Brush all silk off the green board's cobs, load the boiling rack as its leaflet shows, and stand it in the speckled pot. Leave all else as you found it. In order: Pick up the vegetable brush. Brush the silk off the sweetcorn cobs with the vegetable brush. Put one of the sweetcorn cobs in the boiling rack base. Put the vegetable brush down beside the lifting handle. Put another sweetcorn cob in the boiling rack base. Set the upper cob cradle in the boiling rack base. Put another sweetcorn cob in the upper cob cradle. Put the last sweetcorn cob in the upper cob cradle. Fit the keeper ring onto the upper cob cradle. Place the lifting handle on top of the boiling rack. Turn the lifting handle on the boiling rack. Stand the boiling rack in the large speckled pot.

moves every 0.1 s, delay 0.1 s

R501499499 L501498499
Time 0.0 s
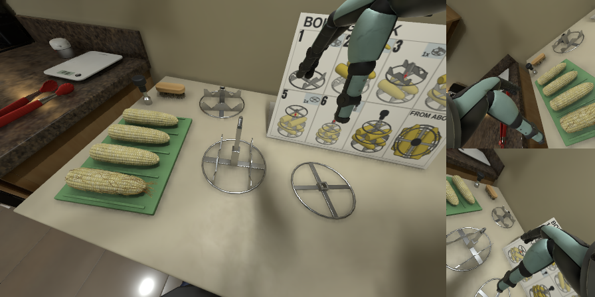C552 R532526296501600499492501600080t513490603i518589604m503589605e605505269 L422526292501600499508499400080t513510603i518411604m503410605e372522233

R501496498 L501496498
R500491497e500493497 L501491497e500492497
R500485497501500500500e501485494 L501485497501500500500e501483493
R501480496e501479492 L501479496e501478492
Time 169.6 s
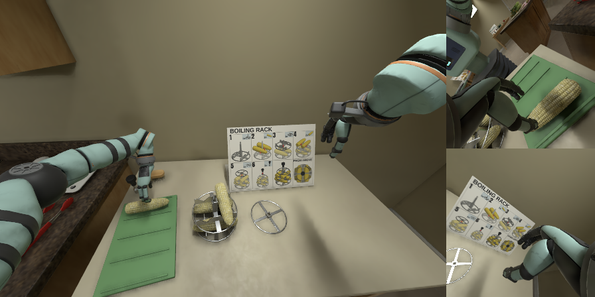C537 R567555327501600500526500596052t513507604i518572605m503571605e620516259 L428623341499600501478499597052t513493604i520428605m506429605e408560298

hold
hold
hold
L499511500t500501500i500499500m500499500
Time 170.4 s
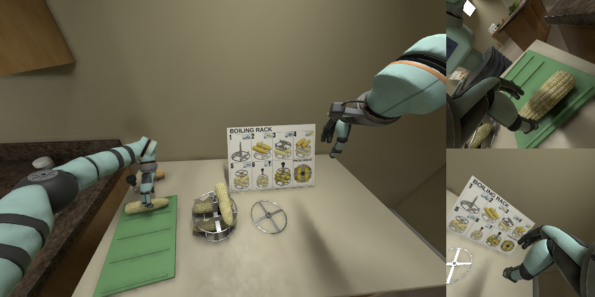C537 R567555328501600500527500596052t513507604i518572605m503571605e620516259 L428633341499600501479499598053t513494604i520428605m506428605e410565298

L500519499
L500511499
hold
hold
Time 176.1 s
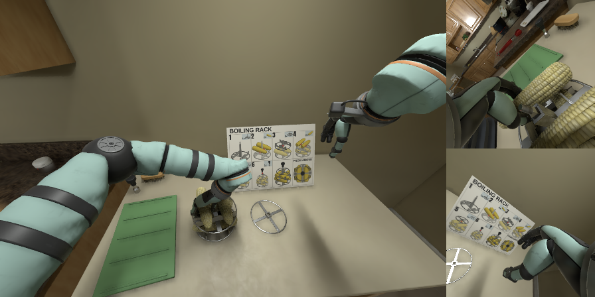C537 R566555328501600500527500596051t513507604i518571605m503571605e620516259 L484622322502600501596498528030t511481604i520437605m505438605e445549305

Rt500505500i500496500m500496500 Lt500501500i500498500m500499500
Rt501505500i500497500m500498500 Lt500501500i500498500m500498500
Rt502518497i500488498m500494499 Lt500501500i500497500m500498500
Rt500502500i500499500m500499500 Lt501510500i500492500m500491500
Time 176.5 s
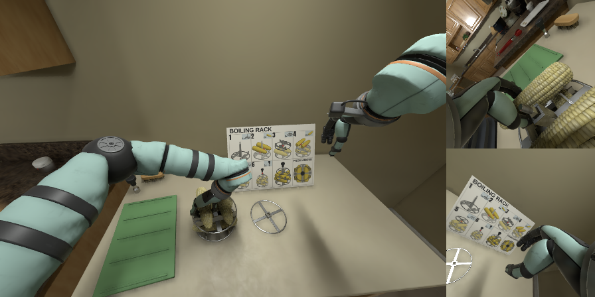C537 R566555328501600500527500596038t513514604i518564605m503565605e620516259 L484622322502600501596498528036t511484604i520434605m506436605e445549305

Rt500498500 Lt502513500i500490500m500488500
Lt502512499i500493500m499488499
Lt501504500i500498500m500497500
R497507499500503500500 L498491498t500499500i500502500m500503500
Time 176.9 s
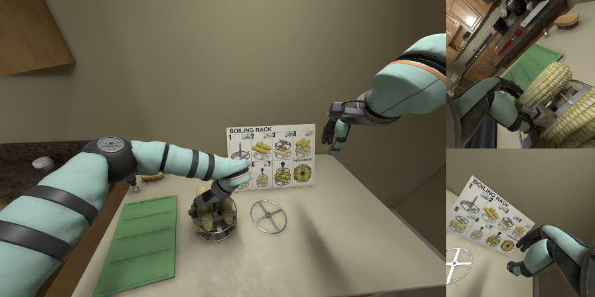C537 R566555328501600500527500596033t513517604i518563605m503563605e620516259 L484622322502600501596498528057t512495604i520425605m506425605e445549305

R493521500500507500500 L498477498i500504500m500505500e497487499
R489534502500511500500 L495464498500501500500i500503500e494477498
R488544503500514500500 L490454498500502500500t500498500e490466495
R487550503500516500500e479496535 L482453498499507500500m500501500e483462493
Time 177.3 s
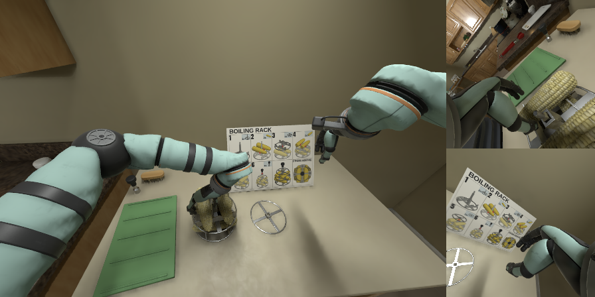C537 R564565329501600499536500593035t513516604i518563605m503564605e617514264 L483614322502600502596498527054t512494604i520428605m505427605e443543305

R487551502501517500500 L471457496499515501500e474460489
R488552502501517500500 L462464494500521501500
R488549502501517500500 L456464494500525500500
R486551501500517500500 L453467493499528501500
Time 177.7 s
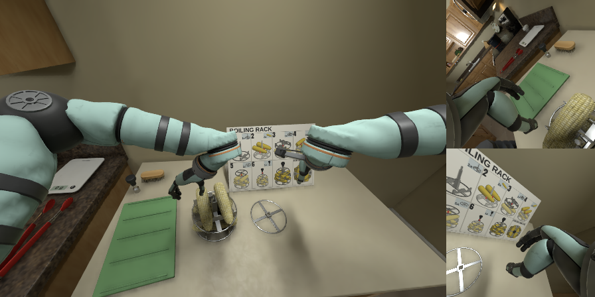C537 R559588330501600499559500581035t513516604i518563605m503564605e606514281 L472594321502600502600498507052t512493604i520428605m505428605e431525299

R484551501500516501500 L453467494499529501500
R485551502501516501500 L453467494500528501500
R486550503501517500500 L453469494500528501500
R487549502500516500500 L454470493499528501500
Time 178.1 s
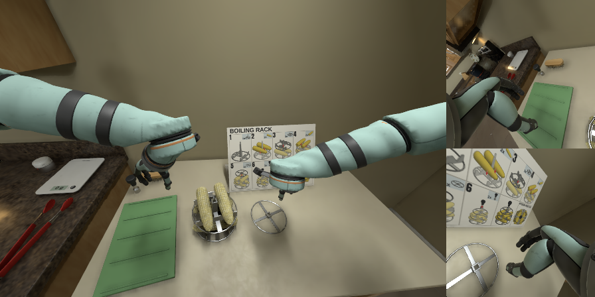C537 R553612331500600499578500563035t513516604i518563605m503564605e592525300 L452580319502600501593498464052t512493604i520428605m505428605e409511284

R489547502500515501500 L454469492500528501500
R492539501501513501500 L455468492500527501500
R494528501501509500500 L455468493500527501500
R496516500501505500500 L459470493500525501500
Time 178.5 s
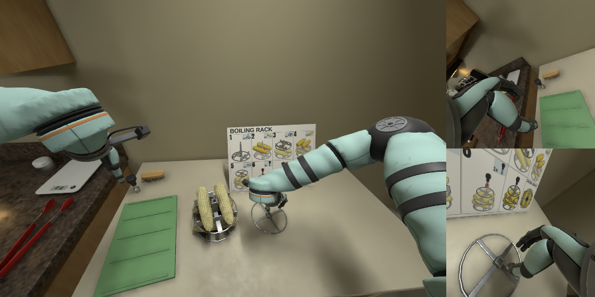C537 R548633332500600499590500543035t513516604i518563605m503564605e581542310 L432567316502600500569499428052t512493604i520428605m505428605e386510258

R499505500 L466475494500521501500
R501500500 L477483497500514501500
L491492499
hold
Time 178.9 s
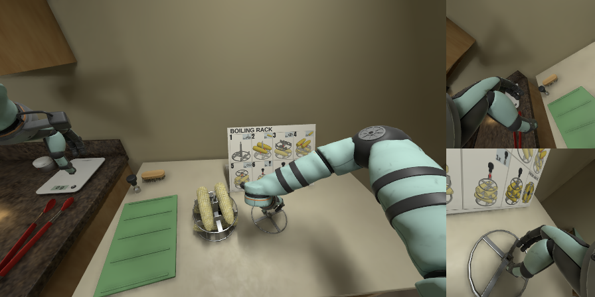C537 R547637333500600499592500539035t513516604i518563605m503564605e579546312 L417557314501600500543499410052t512493604i520428605m505428605e374519240

L503499499500500500500
hold
R501498498500501500500 L501498498
hold
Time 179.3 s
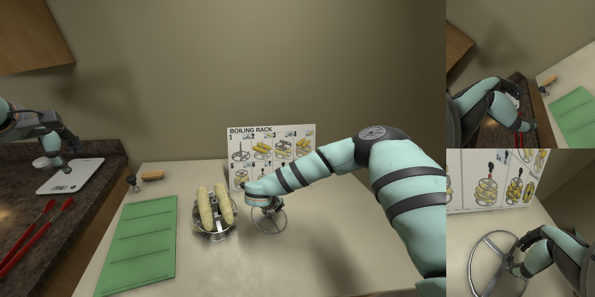C537 R547638333500600499592500539035t513516604i518563605m503564605e579546312 L417556314501600499542499409052t512493604i520428605m505428605e373519238

hold
hold
R501499500
R501499501 L502498500
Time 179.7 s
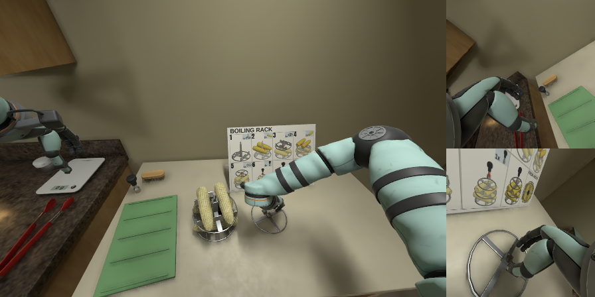C537 R547637333500600499592500538035t513516604i518563605m503564605e579546312 L417556314501600500542499409052t512493604i520428605m505428605e374519239

hold
R501499499
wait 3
Rt500497501i500504501m500501500
Rt500489502i501512502m500508502
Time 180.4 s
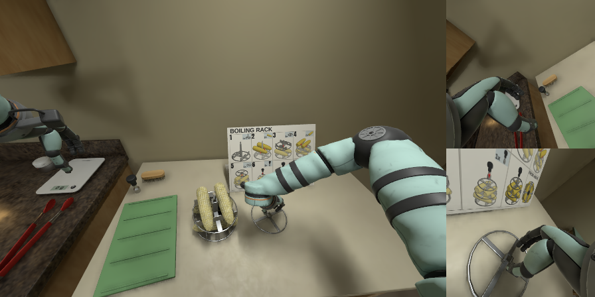C537 R548638333500600499592500538035t513516604i518563605m503564605e579546312 L417556314501600500542499409052t512493604i520428605m505428605e374519239

Rt500480501i502519501m501517502
Rt500478499i502519499m502523500
Rt500483497i501515497m502519498
Rt500491498m501511498
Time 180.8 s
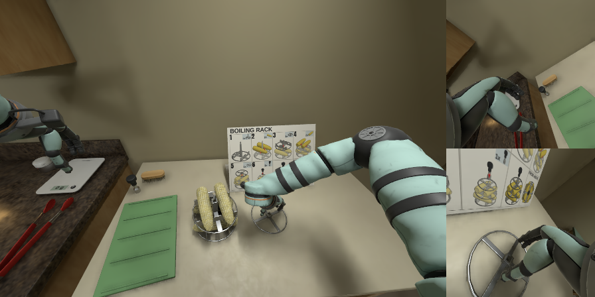C537 R548638333500600499592500538069t513498606i519581607m504578607e579546312 L417556314501600500542499409052t512493604i520428605m505428605e374519239

hold
hold
Rt500502501i500497501m500497500
R501501499t500508501i500491501m500491500
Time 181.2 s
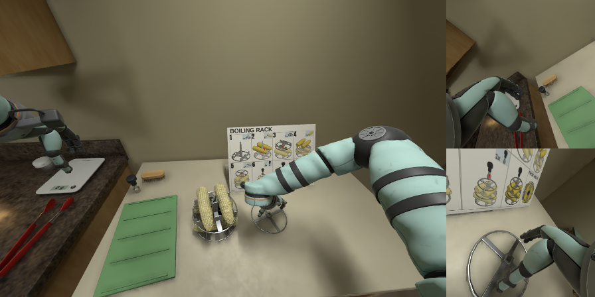C537 R548638333500600499592500538080t513490603i520589604m505589605e579546312 L417556314501600500542499409052t512493604i520428605m505428605e374519239

R501503499t500511501i500488501m500488500
R501504499t500512501i500488500m500488500
R501504499500501501500i501490499m500488500
R501504499t500506499i501489500m500488500
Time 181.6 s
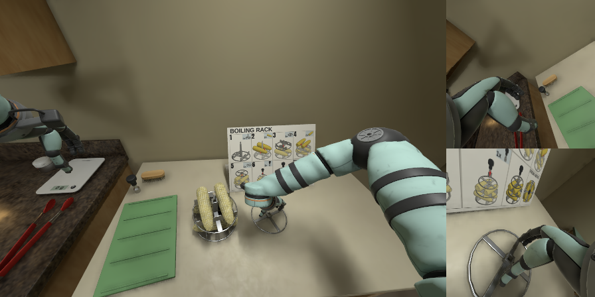C537 R548639333500600499592500538066t513499605i519577606m505578605e579547312 L417556314501600500542499409052t512493604i520428605m505428605e374519239

R501504499500501500500t500503498i500489500m500489500
R501504499t500507499i500494500m500495500
R501504499i500499500
R500504499i500498500m500497500
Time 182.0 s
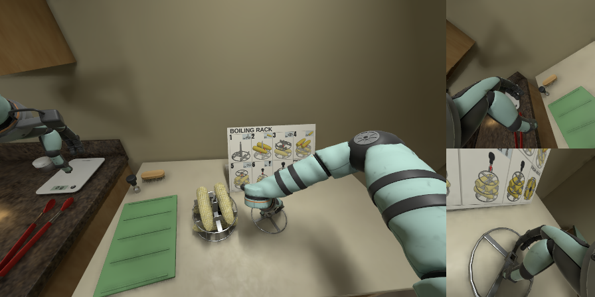C537 R548642333500600499593501537047t513506604i520565605m505566605e578549312 L417556314501600500542499409052t512493604i520428605m505428605e374519239

R500504499t500501500m500498500
R501504499t500505500i500498500
R501504499t500504500i500498500m500499500
R501499499t500511499i500496499m500496499
